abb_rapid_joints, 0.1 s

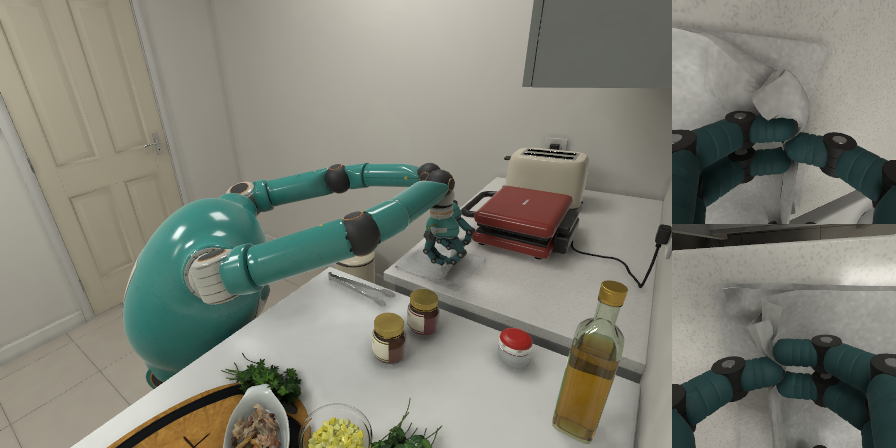R joints 129 38 -86 52 -81 93 87, 662 -96 46, 9 -7 -99, -70 71 -11, 0, tips 0 -10 129, 12 2 131, -12 2 131. L joints 126 28 -78 38 -79 69 -8, 734 -29 52, 32 -33 -89, 62 -63 46, 0, tips 0 10 129, 12 -2 131, -12 -3 130. Torso joints 374. Camera 304 -970 614, 6 90 -43, 99 -10 -7
T_ROB_R: MoveAbsJ [129.0,37.6,-85.5,51.6,-80.8,93.2,86.8], vmax, fine, tool0;
T_ROB_R: g_MoveTo 0.0;
T_ROB_R: Set_thumb [0.0,-9.5,129.1];
T_ROB_R: Set_index [11.5,1.9,130.6];
T_ROB_R: Set_middle [-11.5,2.5,130.5];
T_ROB_L: MoveAbsJ [125.8,28.1,-78.2,38.5,-78.7,69.1,-7.7], vmax, fine, tool0;
T_ROB_L: g_MoveTo 0.0;
T_ROB_L: Set_thumb [0.0,9.8,129.3];
T_ROB_L: Set_index [11.5,-2.5,130.6];
T_ROB_L: Set_middle [-11.5,-2.9,130.4];
Set_torso [373.7];

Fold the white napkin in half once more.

T_ROB_R: MoveAbsJ [127.4,37.9,-85.8,51.2,-81.3,91.6,85.8], vmax, fine, tool0;
T_ROB_R: Set_thumb [0.0,-2.3,124.9];
T_ROB_R: Set_index [11.5,-4.0,127.2];
T_ROB_R: Set_middle [-11.5,-3.6,127.2];
T_ROB_L: MoveAbsJ [124.3,27.2,-78.0,37.9,-79.2,66.2,-8.1], vmax, fine, tool0;
T_ROB_L: g_MoveTo 0.2;
T_ROB_L: Set_thumb [0.0,1.7,124.3];
T_ROB_L: Set_index [11.5,4.2,126.4];
T_ROB_L: Set_middle [-11.5,3.3,126.6];
